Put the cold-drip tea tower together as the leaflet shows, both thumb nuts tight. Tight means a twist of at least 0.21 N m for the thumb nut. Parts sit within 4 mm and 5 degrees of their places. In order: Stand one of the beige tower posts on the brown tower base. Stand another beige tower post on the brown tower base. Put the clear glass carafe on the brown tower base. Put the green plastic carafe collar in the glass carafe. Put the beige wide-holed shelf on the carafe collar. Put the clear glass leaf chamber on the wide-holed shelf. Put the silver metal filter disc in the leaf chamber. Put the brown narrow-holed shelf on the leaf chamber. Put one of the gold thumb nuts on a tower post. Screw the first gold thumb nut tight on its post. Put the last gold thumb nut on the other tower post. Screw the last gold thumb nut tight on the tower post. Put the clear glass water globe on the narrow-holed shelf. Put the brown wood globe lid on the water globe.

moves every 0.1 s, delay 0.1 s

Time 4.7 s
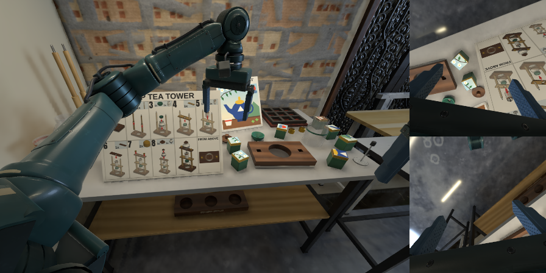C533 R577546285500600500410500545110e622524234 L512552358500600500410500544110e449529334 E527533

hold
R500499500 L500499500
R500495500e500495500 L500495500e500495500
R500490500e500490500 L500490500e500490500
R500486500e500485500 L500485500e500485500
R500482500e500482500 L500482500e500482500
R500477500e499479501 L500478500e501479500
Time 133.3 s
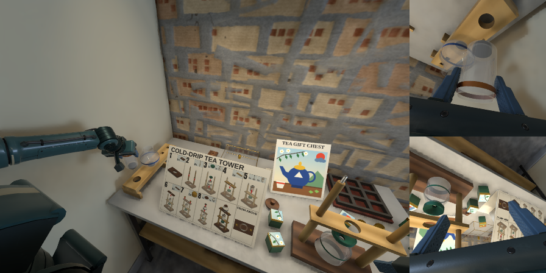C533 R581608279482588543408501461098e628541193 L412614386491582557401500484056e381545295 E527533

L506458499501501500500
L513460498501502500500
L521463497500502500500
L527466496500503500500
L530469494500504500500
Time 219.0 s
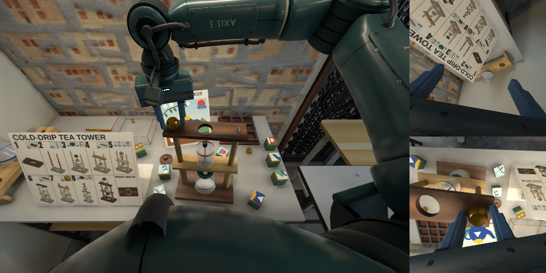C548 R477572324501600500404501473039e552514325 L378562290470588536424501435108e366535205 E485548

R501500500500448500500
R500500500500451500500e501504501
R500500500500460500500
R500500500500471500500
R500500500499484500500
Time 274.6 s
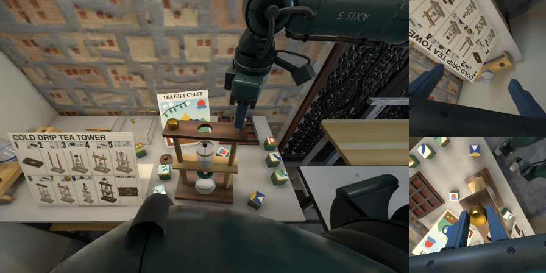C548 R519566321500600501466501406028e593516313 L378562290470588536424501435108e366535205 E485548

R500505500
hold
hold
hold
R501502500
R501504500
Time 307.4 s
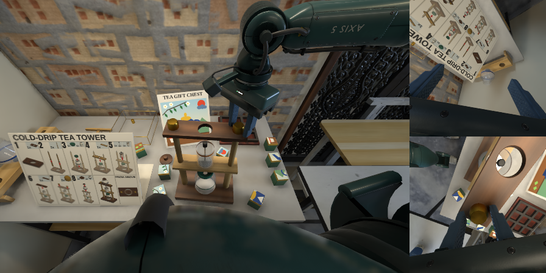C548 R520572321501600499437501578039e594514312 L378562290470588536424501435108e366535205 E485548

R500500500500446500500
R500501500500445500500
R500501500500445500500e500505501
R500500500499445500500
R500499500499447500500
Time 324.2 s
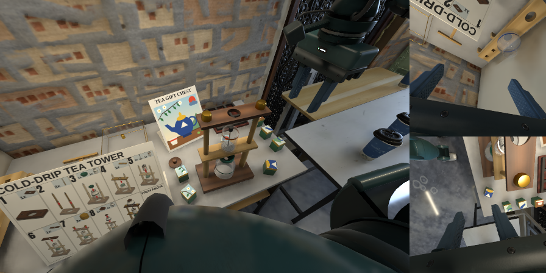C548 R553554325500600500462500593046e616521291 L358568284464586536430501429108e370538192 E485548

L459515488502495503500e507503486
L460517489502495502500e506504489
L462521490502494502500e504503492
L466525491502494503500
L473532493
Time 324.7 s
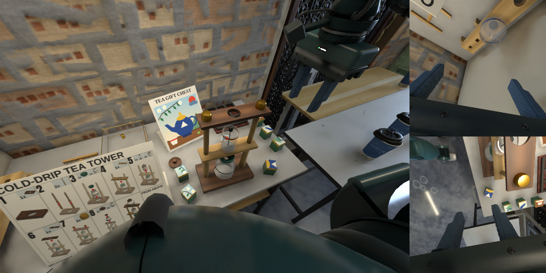C548 R553554325500600500462500593046e616521291 L336578278457583535437500422108e373539185 E485548

L479537496
L484541499
L488543501
L492543503
L495542503501499500500
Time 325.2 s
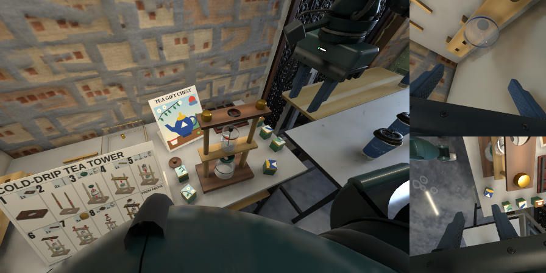C548 R553554325500600500462500593046e616521291 L324599276454582535439500421108e372538187 E485548

L497538503
L498533502500500500500
L499526502
L499520501
L499514501
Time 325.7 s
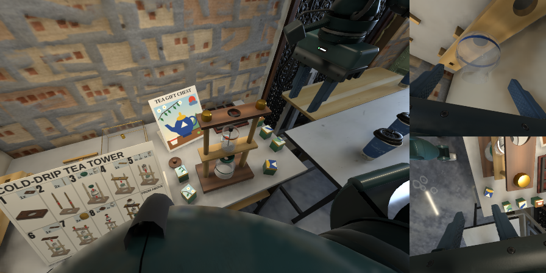C548 R553554325500600500462500593046e616521291 L322618277454582535440500420108e368538195 E485548

L500509500
hold
L501501500
hold
L500500500
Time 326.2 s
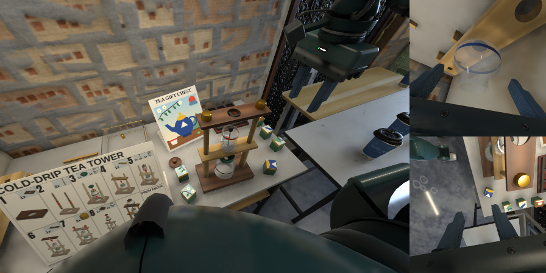C548 R553554325500600500462500593046e616521291 L322623277454582535440500420108e368539197 E485548

L499501501
L497506503
L495511504
L493514506
L493514506
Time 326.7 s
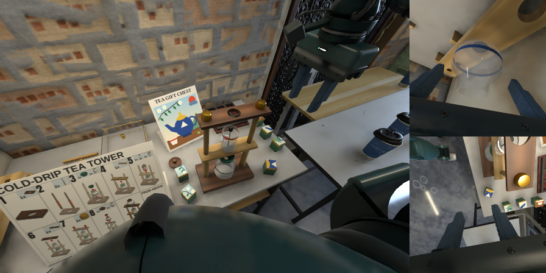C548 R553554325500600500462500593046e616521291 L321626279454582535440500420108e367539200 E485548

L494513506
L493514506
L493514506
L493513506
L494511504e498501513
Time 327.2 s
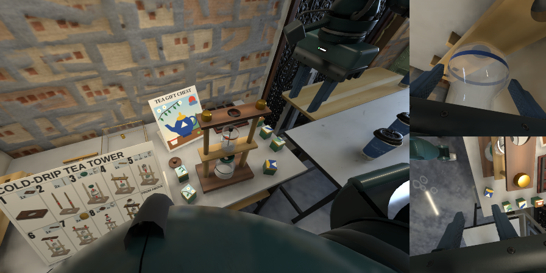C548 R553554325500600500462500593046e616521291 L317634282454582535440500420108e365542208 E485548

L496507503
L498502502
hold
L500500500
hold
L500500501500500500478
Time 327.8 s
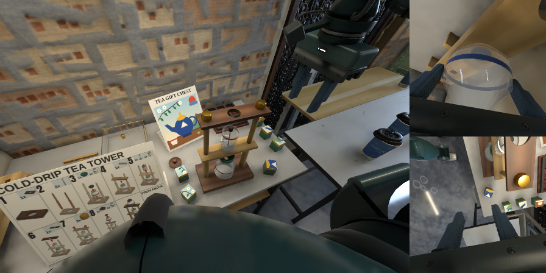C548 R553554325500600500462500593046e616521291 L315637283454582535440500420108e365543212 E485548

hold
L500500500
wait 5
L500500499
hold
hold
hold
L500498500
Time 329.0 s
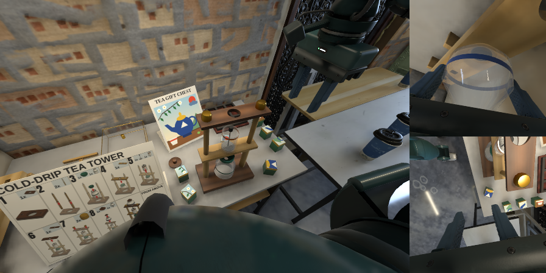C548 R553554325500600500462500593046e616521291 L315637283454582535440501420100e365543212 E485548

L500496500
L500493500
L500491500
L500491500
L500492500
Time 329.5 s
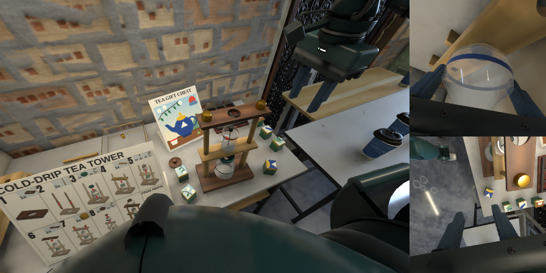C548 R553554325500600500462500593046e617521291 L315634283454582535440500420100e365542211 E485548

L500494500
hold
hold
hold
L500497500
L500495500
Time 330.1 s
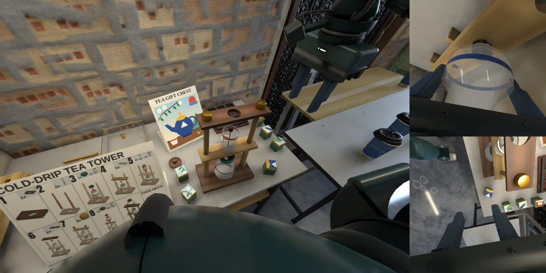C548 R553554325500600500462500593046e617521291 L315632283454582535440500420100e365542209 E485548

L500492500
L500488500
L501485500
L501482500
L500477499
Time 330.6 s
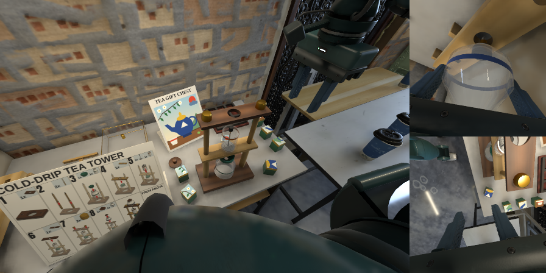C548 R553554325500600500462500593046e617521291 L315627283454582535440500420100e366541207 E485548

L501473499
L503470500500500501500
L506468500
L509465500
L510464499
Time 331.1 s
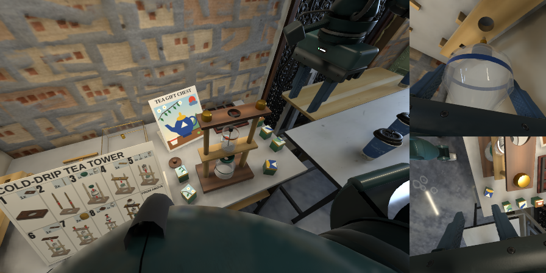C548 R553554325500600500462500593046e617521291 L317613283454582535440500420100e367539199 E485548

L512463498
L515463498e506502486
L515463498e505504488
L514463498e504504491
L515463498
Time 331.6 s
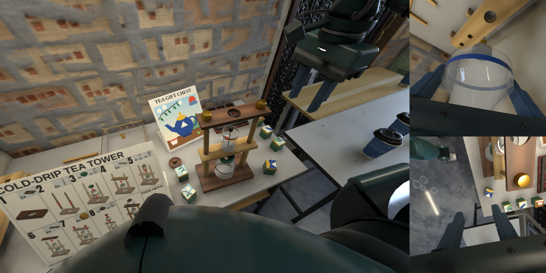C548 R553554325500600500462500593046e616521291 L325590282454582535440500420100e370539191 E485548

L516464498
L516465499
L518465501
L521467504
L524470506
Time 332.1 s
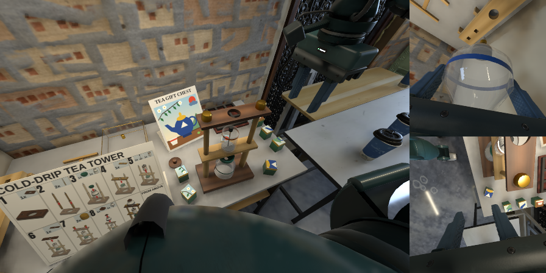C548 R553555325500600500462500593046e617521291 L334571281454582535440500420100e371540189 E485548

L527473509500504500500
L530475513500509500500
L531479516500510500500
L532483518500510500500
L533486519500510500500
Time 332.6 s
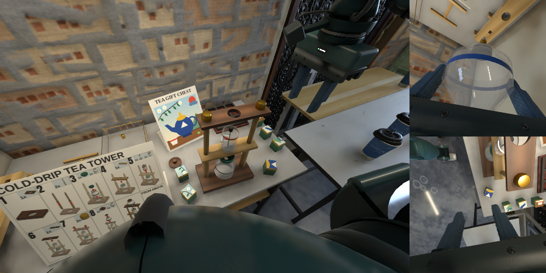C548 R553555325500600500462500593046e617521291 L350558288458582540431499428100e369538194 E485548

L534486520500509500500
L534487521501509500500
L533488520501509500500
L533488519500510500500
L533487519500509500500
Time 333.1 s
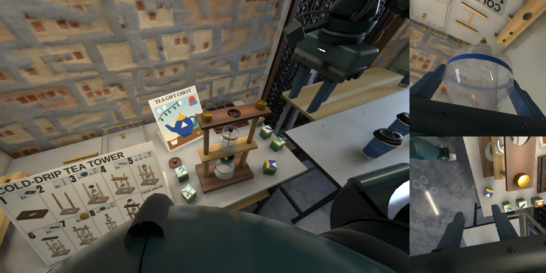C548 R553555325500600500462500593046e617521291 L366551298465581546420500440100e366535206 E485548

L534487519500509499500
L534486518500509500500e500486525
L531487517500509500500e501485523
L529488516500508500500e501490523
L527490515500507500500e502491523
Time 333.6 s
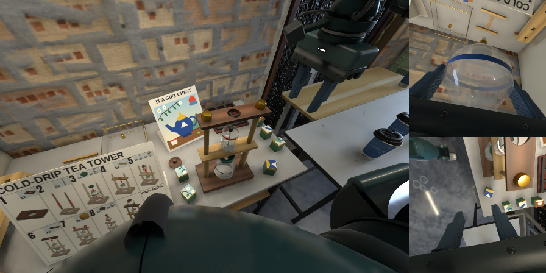C548 R553554325500600500462500593046e616521291 L386544309475582552410500456100e365528220 E485548

L524491514500507500500
L521491512501506500500
L518492510501505500500
L514494508500504500500
L511495506500503500500
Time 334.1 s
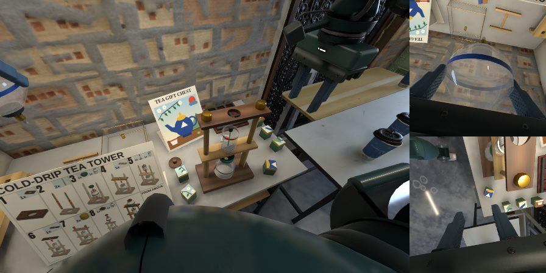C548 R553554325500600500462500593046e616521291 L398539316480582554406500467100e366524231 E485548

L508497503
L504498501500501500500
hold
L500499500
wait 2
B500500497
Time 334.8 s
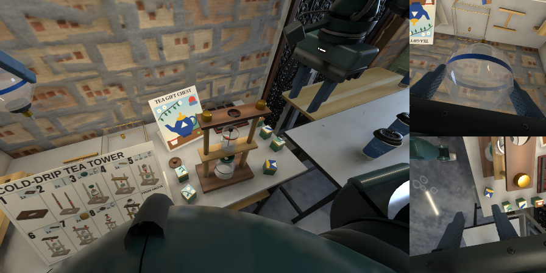C548 R553554325500600500462500593046e617521291 L401538318482582555405500469100e367523234 E485548

B500500489
B500500476
L501499500 B500501464
B500501453
B500501444
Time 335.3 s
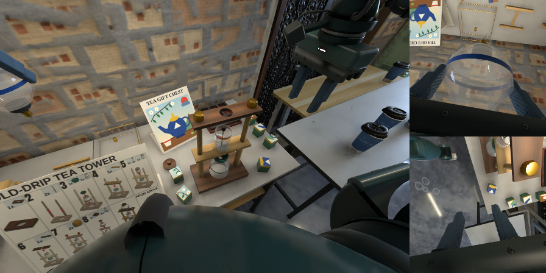C548 R553554325500600500462500593046e617521291 L401538318482582555405500469100e367523234 E485548

B499501436
B499501430
B500501426
B500502425
B500502426
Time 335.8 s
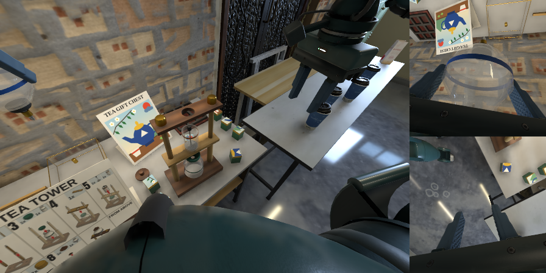C548 R553554325500600500462500593046e616521291 L401538318482582555405500469100e367523234 E485548

B500501429
B500501433
B499501440
B499501449
B500501459
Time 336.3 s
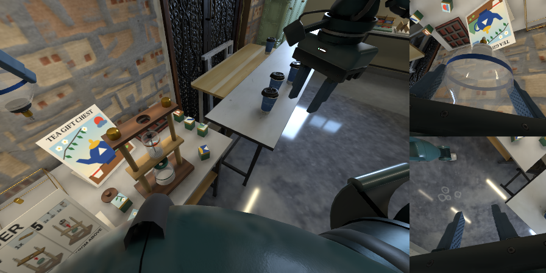C548 R553555324500600500462500593046e616521291 L401538318482582554405499469100e367523234 E485548

B500501470
B500500483
hold
hold
hold
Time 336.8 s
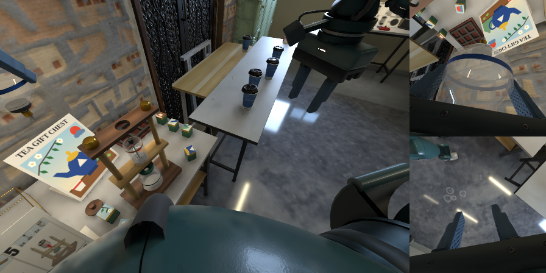C548 R553555325500600500462500593046e616521291 L401538318482582555405499469100e367523234 E485548

hold
hold
L502499500
L504500500
L507500501
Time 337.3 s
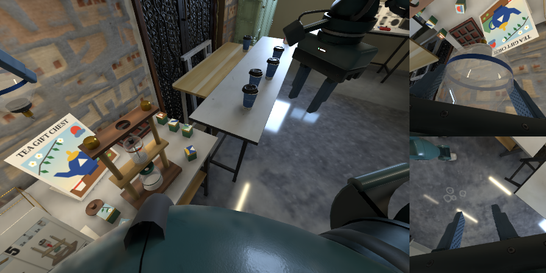C548 R553554325500600500462500593046e617521291 L401538318482582555405500469100e367523234 E485548

L510500502500501500500
L514500503
L517500504500502500500
L521500505
L524501505500502500500
